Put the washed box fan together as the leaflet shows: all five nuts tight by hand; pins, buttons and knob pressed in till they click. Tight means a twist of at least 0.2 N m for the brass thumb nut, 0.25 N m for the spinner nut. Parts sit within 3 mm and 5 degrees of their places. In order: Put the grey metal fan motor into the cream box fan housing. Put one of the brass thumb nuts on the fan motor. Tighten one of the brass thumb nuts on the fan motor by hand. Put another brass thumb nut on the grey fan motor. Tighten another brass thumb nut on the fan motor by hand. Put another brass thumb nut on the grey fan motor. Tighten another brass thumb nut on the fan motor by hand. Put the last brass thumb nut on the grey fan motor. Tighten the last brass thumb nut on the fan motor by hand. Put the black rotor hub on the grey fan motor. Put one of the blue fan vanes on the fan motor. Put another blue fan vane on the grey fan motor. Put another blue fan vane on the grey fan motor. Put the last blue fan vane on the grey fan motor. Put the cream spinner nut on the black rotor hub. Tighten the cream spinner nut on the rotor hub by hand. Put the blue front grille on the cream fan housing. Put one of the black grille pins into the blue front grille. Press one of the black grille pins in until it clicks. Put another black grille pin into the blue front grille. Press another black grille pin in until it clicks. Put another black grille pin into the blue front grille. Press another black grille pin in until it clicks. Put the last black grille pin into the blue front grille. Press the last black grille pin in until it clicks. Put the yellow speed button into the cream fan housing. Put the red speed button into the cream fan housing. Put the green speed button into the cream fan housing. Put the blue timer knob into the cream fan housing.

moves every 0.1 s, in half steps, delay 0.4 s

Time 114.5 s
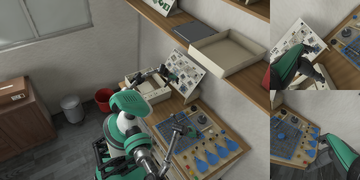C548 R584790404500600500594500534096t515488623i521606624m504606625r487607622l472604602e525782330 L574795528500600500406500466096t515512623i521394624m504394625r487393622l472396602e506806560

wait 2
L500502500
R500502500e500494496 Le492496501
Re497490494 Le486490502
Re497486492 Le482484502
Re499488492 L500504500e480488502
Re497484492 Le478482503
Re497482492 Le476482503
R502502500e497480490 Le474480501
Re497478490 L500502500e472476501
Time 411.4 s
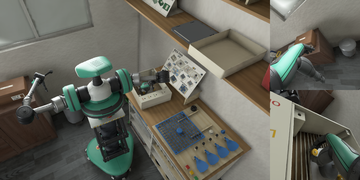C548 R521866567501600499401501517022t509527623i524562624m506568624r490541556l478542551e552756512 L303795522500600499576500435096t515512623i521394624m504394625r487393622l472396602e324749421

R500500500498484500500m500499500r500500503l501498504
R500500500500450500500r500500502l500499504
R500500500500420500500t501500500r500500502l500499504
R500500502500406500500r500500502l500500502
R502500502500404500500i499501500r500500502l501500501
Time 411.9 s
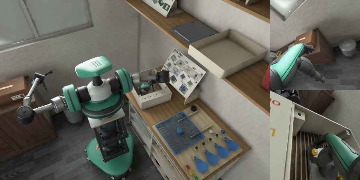C548 R521866567501600498401501512031t514523624i524569625m506571625r490540562l478540555e552756514 L303795522500600499576500435096t515512623i521394624m504394625r487393622l472396602e324749421

R502500502500404500500r500500502
R500500500498416500500
R500500500498452498500
R500500500500484498500
hold
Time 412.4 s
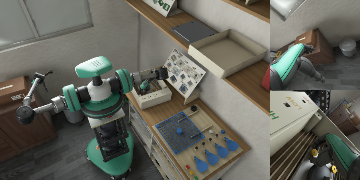C548 R521866568500600500429500430031t514523624i523570625m506570625r490540565l479539559e550761529 L303795522500600499576500435096t515512623i521394624m504394625r487393622l472396602e324749421

hold
R500498502500502502500t501503500i500497500m500497500
R501498506t501508500i500492500m500491500
R502498504500502502500t500510500i500489500m500489500
R500500502500504500500t500502500i501500500m500499500
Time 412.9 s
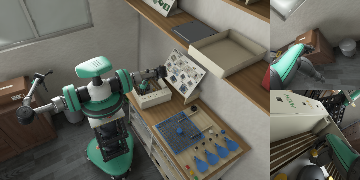C548 R521866567501600499439500421031t514523624i523570625m506570625r490540566l479539559e550762532 L303795522500600499576500435096t515512623i521394624m504394625r487393622l472396602e324749421

R500500500500514500500t501510497i500499499m500496497r500500498l500501499
R500500500500524500500t502520493i499494497m500491495r500500497l500500497
R502500500500528500500t503524491i498490497m499489495
R500500498500528500500t504526490i498489496m499488494r500500497l501500497
R500498498500528500500m499487494r500500497
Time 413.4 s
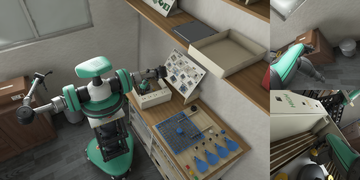C548 R521866568500600500435500424021t515529624i524564625m506565625r490540565l479539559e550762532 L303795522500600499576500435096t515512623i521394624m504394625r487393622l472396602e324749421

R500498498500528500500t507527490i498487496m500485494l501501498
R498498500500528500500t508528489r500500497l500500498
R498498500500528500500l500500498
R500498500500530500500
R500498500500528500500t511528489m498484493r499501498l500501498
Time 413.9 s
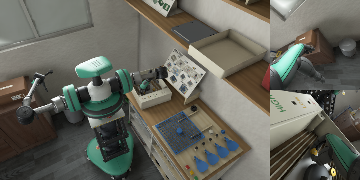C548 R521866568500600499418500443017t511531623i524562624m506564625r491540560l479539555e551760528 L303795522500600499576500435096t515512623i521394624m504394625r487393622l472396602e324749421

R498498500500520502500
R498498502502514502500t512529489
R498498504502512500500t507527489i498491497m500483493r500501499l500501499
R498498504500510500500
R498498504500510500500
